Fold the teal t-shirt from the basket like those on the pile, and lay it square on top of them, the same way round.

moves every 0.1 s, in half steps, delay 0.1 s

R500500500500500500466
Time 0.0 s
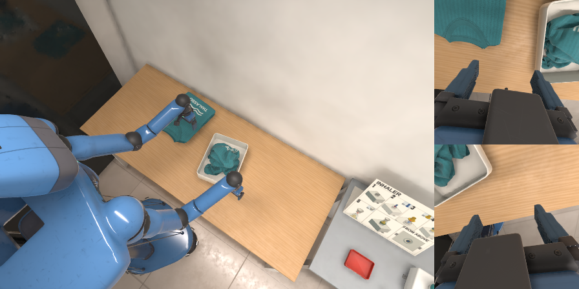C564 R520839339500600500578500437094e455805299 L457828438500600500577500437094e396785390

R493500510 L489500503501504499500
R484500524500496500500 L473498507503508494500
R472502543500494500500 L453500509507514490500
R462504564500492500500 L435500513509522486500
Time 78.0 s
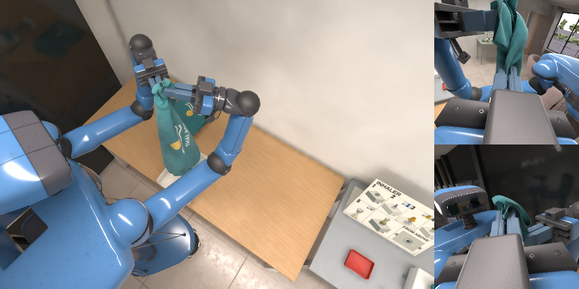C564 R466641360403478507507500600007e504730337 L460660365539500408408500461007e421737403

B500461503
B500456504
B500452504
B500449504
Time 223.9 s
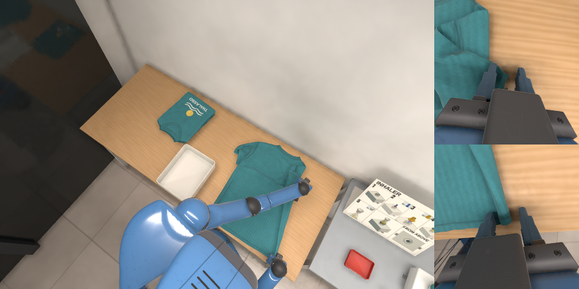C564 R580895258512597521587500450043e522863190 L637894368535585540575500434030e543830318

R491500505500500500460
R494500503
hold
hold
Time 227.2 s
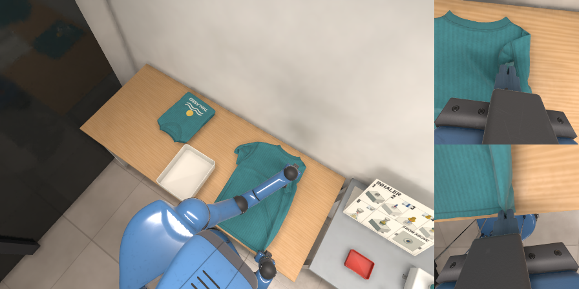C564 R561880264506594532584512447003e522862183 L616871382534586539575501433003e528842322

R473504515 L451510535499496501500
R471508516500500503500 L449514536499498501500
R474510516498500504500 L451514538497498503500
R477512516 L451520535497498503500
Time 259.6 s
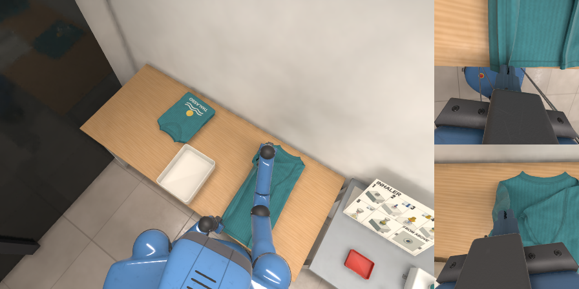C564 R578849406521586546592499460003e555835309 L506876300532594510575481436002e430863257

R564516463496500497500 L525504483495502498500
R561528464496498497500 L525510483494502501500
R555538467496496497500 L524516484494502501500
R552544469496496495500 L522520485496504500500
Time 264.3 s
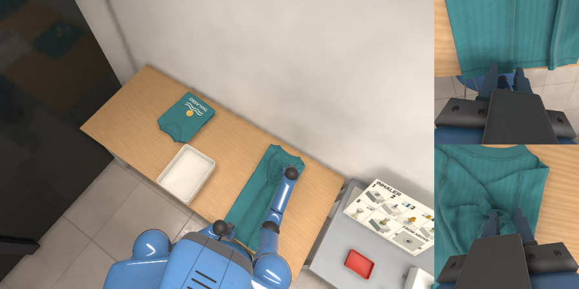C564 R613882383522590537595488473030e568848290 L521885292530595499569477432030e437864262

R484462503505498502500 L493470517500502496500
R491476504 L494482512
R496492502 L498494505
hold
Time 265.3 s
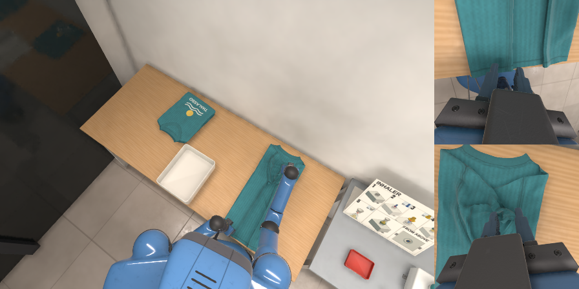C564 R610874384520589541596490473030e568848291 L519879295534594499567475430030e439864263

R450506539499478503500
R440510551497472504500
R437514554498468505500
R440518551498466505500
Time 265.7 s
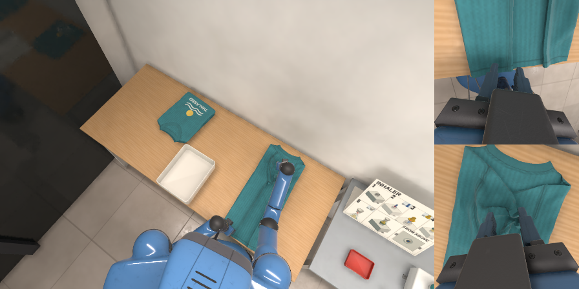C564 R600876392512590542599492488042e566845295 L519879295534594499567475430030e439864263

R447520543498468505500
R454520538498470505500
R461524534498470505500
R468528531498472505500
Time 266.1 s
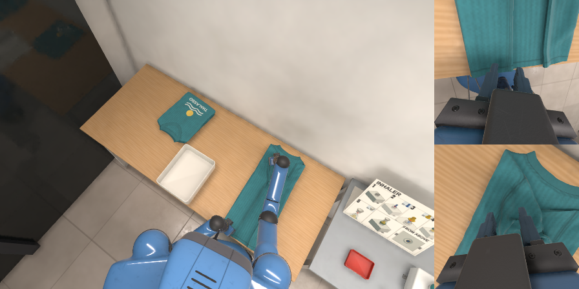C564 R588880402498591542599496512042e565840303 L519879295534594499567475430030e439864263

R475532521497472504500
R484532512497474504500
R495528503499478503500
R504522494501482502500
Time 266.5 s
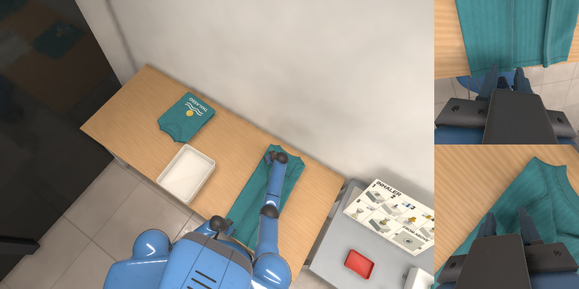C564 R582887407487592538594500533042e567834309 L519879295534594499567475430030e439864263

R513516481500488500500
R519506471500494500500
R520502464
R522500463
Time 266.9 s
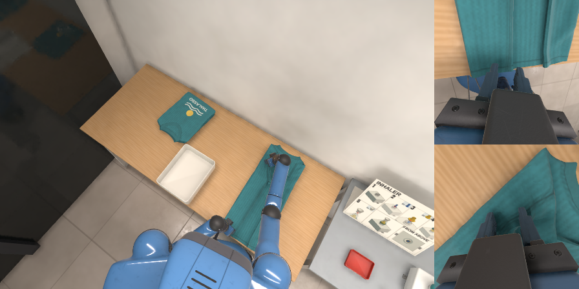C564 R585891404483591536591500542042e569835307 L519879295534594499567475430030e439864263

R521500461
R521498461
R523500460
R524500462
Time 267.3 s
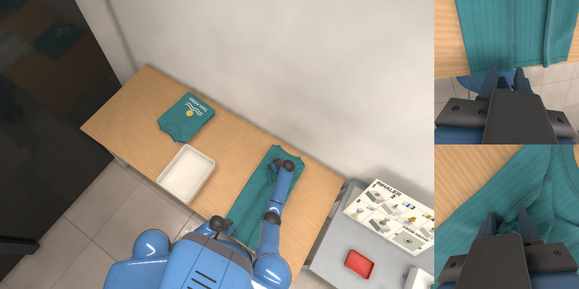C564 R589891395483591537591500542042e570841300 L519879295534594499567475430030e439864263

R524500462
R523498465
R519498471
R512500479
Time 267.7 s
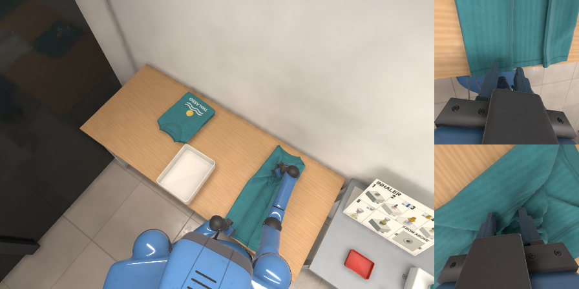C564 R595891387483591537591500542042e571845294 L519879295534594499567475430030e439864263

R506500488
hold
hold
hold
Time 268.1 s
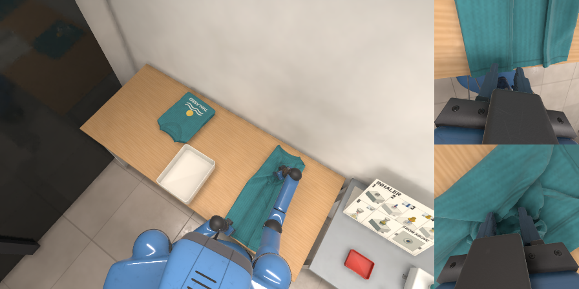C564 R596891384483591537591500542042e571846292 L519879295534594499567475430030e439864263

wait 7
R496498506
R493498512
R490498520
R485498525
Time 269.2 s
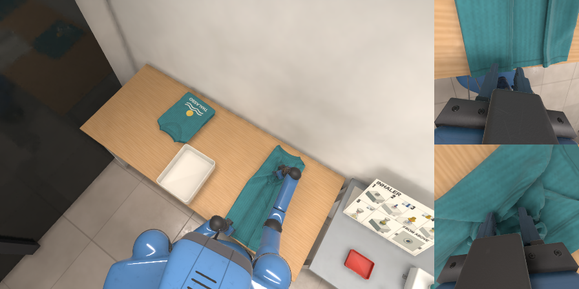C564 R596891385483591537591500542042e571846293 L519879295534594499567475430030e439864263

R483500526
R483500526502498499500
R483500526
R483502526
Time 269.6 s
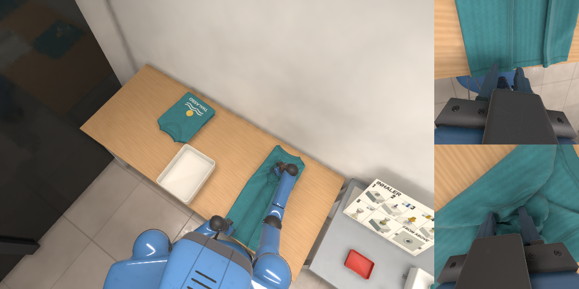C564 R592891391483591537590500543042e570843297 L519879295534594499567475430030e439864263

R485500525
R485498525
R483498526
R483498526
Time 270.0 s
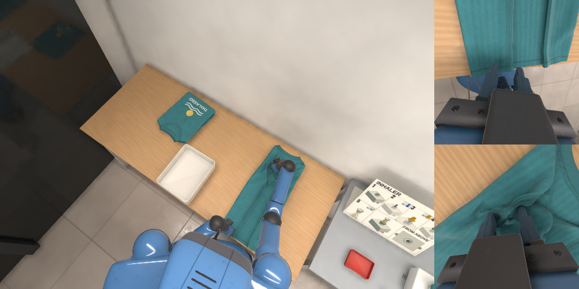C564 R589891397483591537590500543042e570840301 L519879295534594499567475430030e439864263

R488498521
R491498513
R495498507
hold
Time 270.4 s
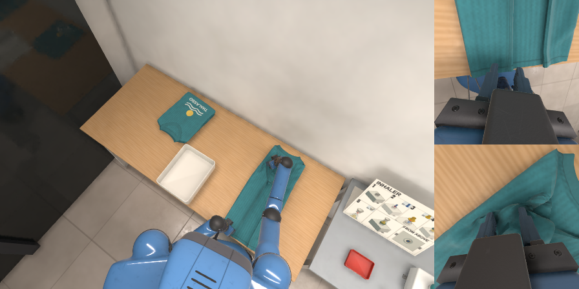C564 R586891401483591537590500543042e569837305 L519879295534594499567475430030e439864263

hold
hold
R497500504
R494500512
R489500519
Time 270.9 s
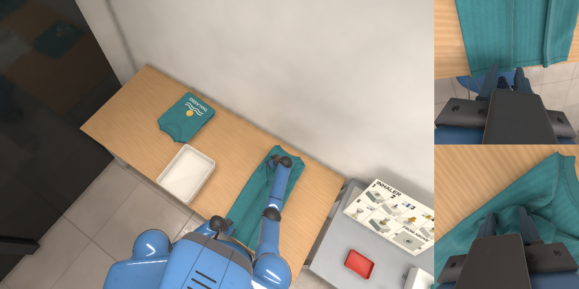C564 R586891402483591537590500543042e569836305 L519879295534594499567475430030e439864263

R484500523498500501500
R483500526
R484496523
R488488517
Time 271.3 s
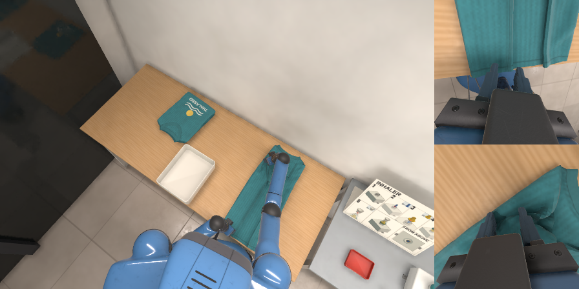C564 R582891408482592536590501543042e569831310 L519879295534594499567475430030e439864263

R494476510
R497468504
R500464500500502500500
R505462493500514500500
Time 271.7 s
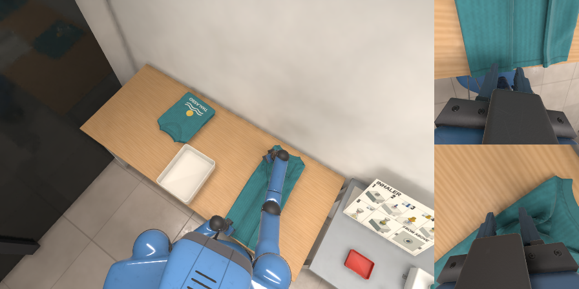C564 R581885409482592536590500543042e568829312 L519879295534594499567475430030e439864263

R514458487503524501500
R513464485503522501500
R509474487503516501500
R505488493500510500500
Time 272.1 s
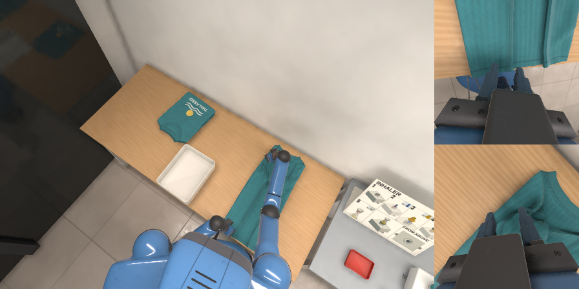C564 R583877407488591540596500529042e567834308 L519879295534594499567475430030e439864263

hold
hold
hold
R513498485500506500494
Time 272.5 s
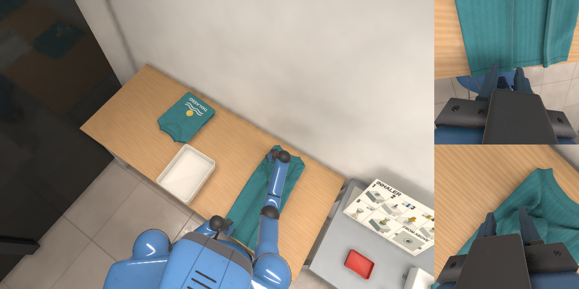C564 R584877406489591540596500526042e567835307 L519879295534594499567475430030e439864263

R530496470502514499500
R546496458502524499500
R556494451501530497500
R560496449500532496500
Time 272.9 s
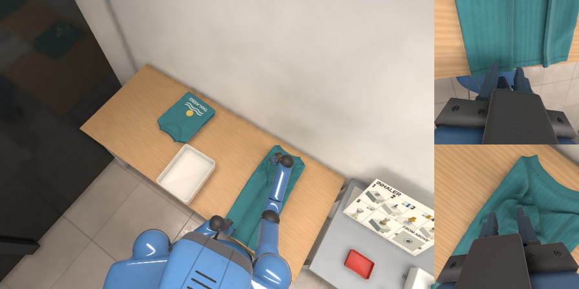C564 R591876399495591542599499513036e568839302 L519879295534594499567475430030e439864263

R558498450501534497500
R556502451499534498500
R554506450498534496500
R552510451498534496500
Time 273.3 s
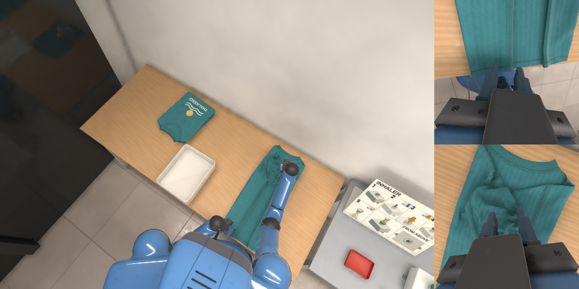C564 R604876388508591542599497487036e569845294 L519879295534594499567475430030e439864263

R546514453498532496500
R536514463499526498500
R522512476499518498500
R510504489499510498500
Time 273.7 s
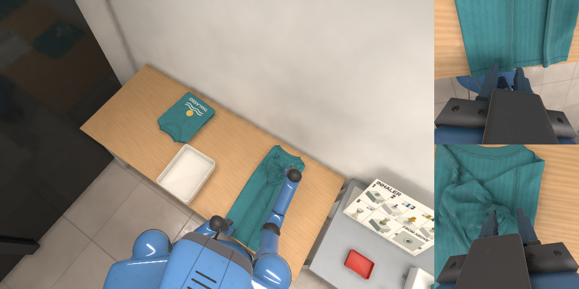C564 R613879379518591538594495466036e569849288 L519879295534594499567475430030e439864263

R503500496
hold
hold
R496504502500494500500
R494506505498486501500
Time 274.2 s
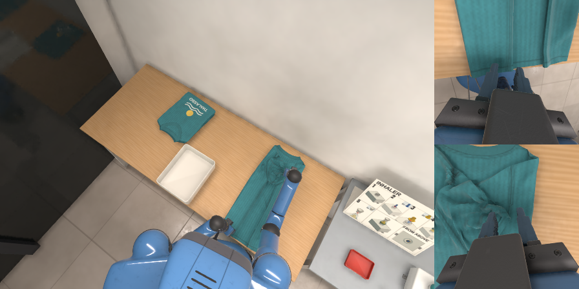C564 R614879378520591537593495464036e569850288 L519879295534594499567475430030e439864263

R494510510499478503500
R493512514499474503500
R493516512499472503500
R492516511497472504500
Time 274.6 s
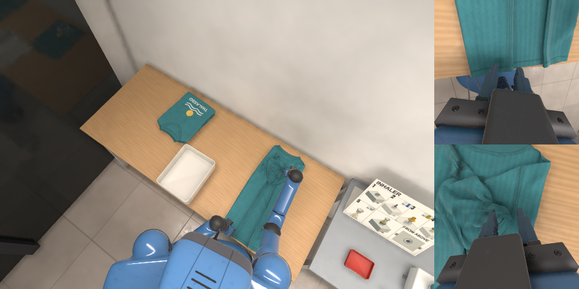C564 R613881380513591539597496478036e570849289 L519879295534594499567475430030e439864263

R493516508497472504500
R495516507499472503500
R496518506499478503500
R497520504499484503500
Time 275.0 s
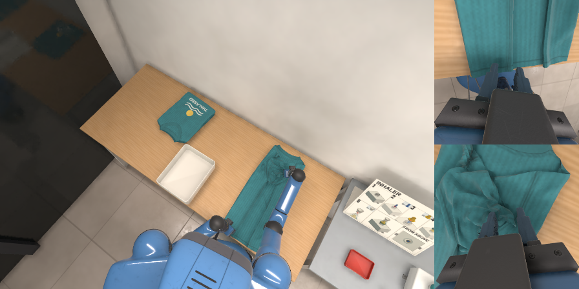C564 R611885382502592539600498499036e572847290 L519879295534594499567475430030e439864263

R499522503499486503500
R501520502498488501500
R501516502498492501500
R499512503498494501500
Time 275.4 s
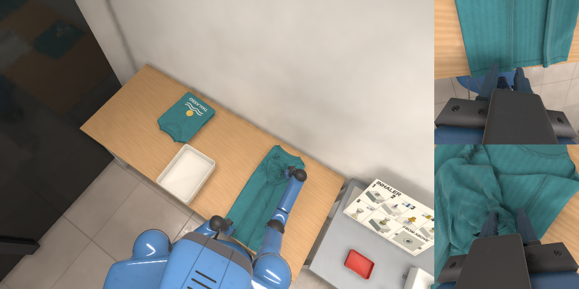C564 R611890383496593538599499511036e574845292 L519879295534594499567475430030e439864263

hold
R500502500
hold
R499500498
R499500498500500500464
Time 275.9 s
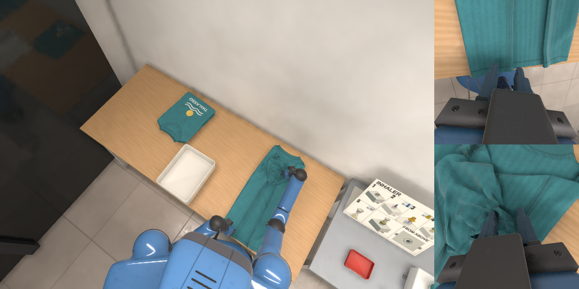C564 R611892383495593537599500514036e575845292 L519879295534594499567475430030e439864263

R500498500
hold
hold
hold
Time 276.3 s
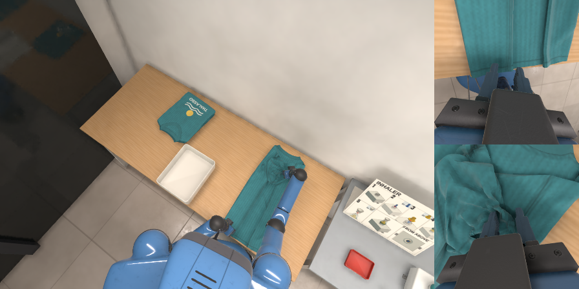C564 R611891383495593537599500514025e575845292 L519879295534594499567475430030e439864263

hold
hold
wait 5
R499494498
R499486498500502500500
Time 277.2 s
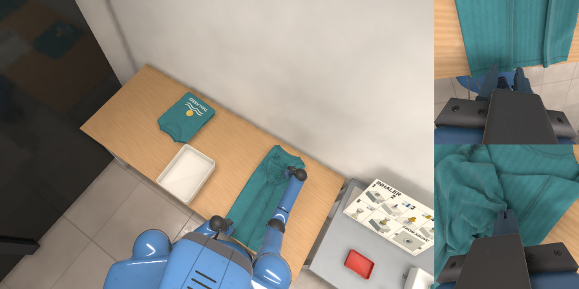C564 R611891383495593537599500514002e575845292 L519879295534594499567475430030e439864263

R498478501500504500500
R496472502503506501500
R495464504504512500500
R493460508504518500500
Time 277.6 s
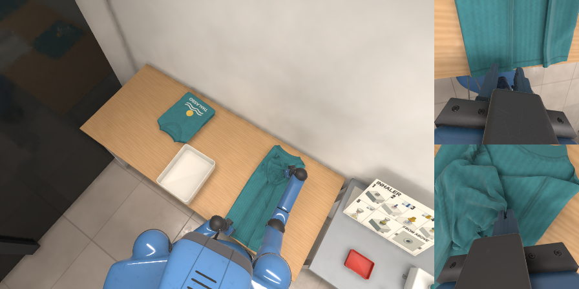C564 R611887383496592538599500511002e574845292 L519879295534594499567475430030e439864263

R491464509503516501500
R494474505503512501500
R496484502
hold
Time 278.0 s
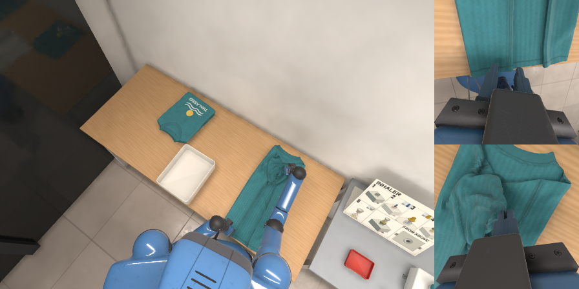C564 R609880385500591541600500499002e573845292 L519879295534594499567475430030e439864263

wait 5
R500500500
hold
R498494501500502500500 L499504498
R494480505502506499500 L496516497499498503500
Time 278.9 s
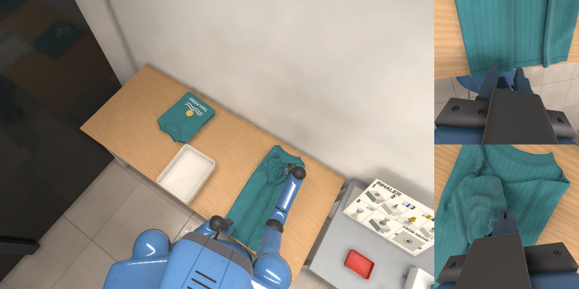C564 R609879385500591541600500499002e573845292 L519879295534594499567475430030e439864263

R487464511502510499500 L493530495501496506500
R478448515503514501500 L490540494500494509500
R472440520504516500500 L490544494500494509500
R465442524504516500500 L491536495499496507500
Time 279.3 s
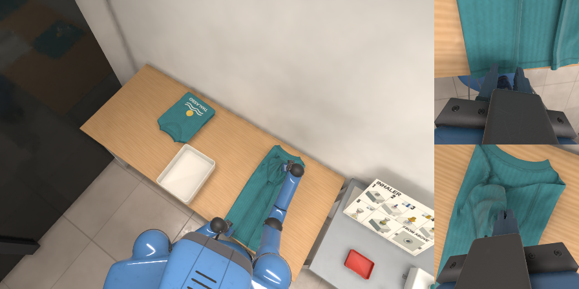C564 R605870388504590543600500490002e571845294 L518886294529596499570478432030e437864262

R461444525504516500500 L494526496500498504500
R457446530506514499500 L496520497
R453450531506512499500 L499516498
R451456532505512497500 L500508500
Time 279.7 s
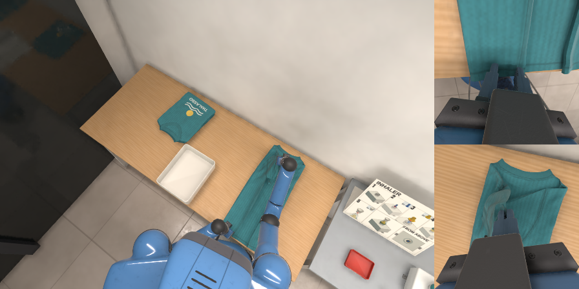C564 R596858394509589545598500479002e567842299 L517892293526597500572480433030e435864261

R448458534505510497500 L498504501
R445462533504510500500 L498504501
R443468534504510500500
R441478535504508498500
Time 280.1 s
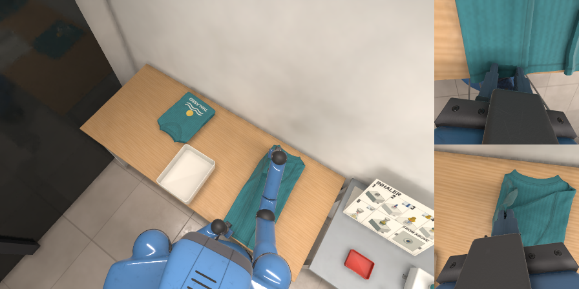C564 R585849401514587548596500471002e562839305 L517893294526596500572480433030e434864261

R439484536504506498500 L501500502
R438490536504506500500
R441494535504506500500
R456498528
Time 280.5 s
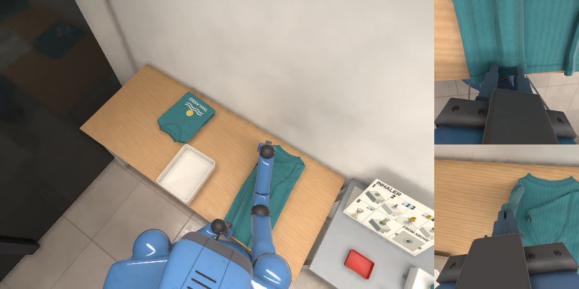C564 R571847409517585549594501466002e555835310 L517893294526596500572480433030e434864261

R472498520502502499500
R486498509
R496498502
hold
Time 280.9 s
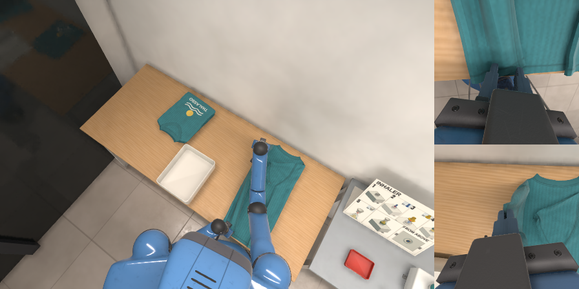C564 R566846413518585549594500465002e551832313 L517893294526596500572480433030e434864261

hold
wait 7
R501500497
R514500491
R527502483497500499500
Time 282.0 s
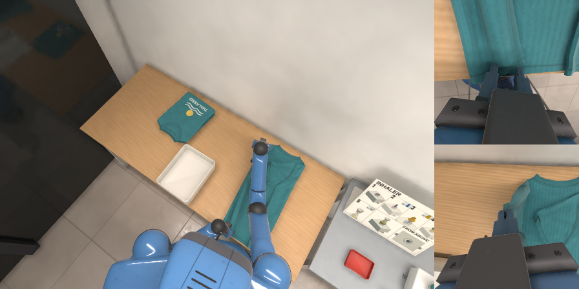C564 R566846413518585550594500465002e551832312 L517893294526596500572480433030e434864261

R543506470496498497500
R555510463496498497500
R558514459495498498500
R555516458495498498500
